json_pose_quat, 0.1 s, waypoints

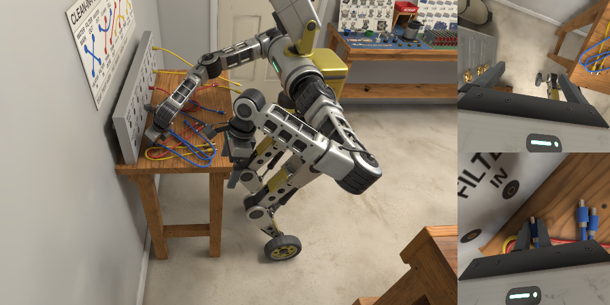R 585 3 796, 37 -29 -88, -61 -79 0, 16. L 337 380 1011, 20 0 -98, 0 -100 0, 110. Base. Camera 442 920 1590, -14 -71 -69, -99 15 4
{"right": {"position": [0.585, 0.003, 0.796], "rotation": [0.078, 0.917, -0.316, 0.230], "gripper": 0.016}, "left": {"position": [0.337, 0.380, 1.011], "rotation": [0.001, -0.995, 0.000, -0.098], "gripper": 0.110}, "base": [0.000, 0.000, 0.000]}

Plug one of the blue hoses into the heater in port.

{"right": {"position": [0.583, 0.001, 0.818], "gripper": 0.009}, "left": {"position": [0.337, 0.379, 1.012], "rotation": [0.001, -0.996, 0.000, -0.094]}}
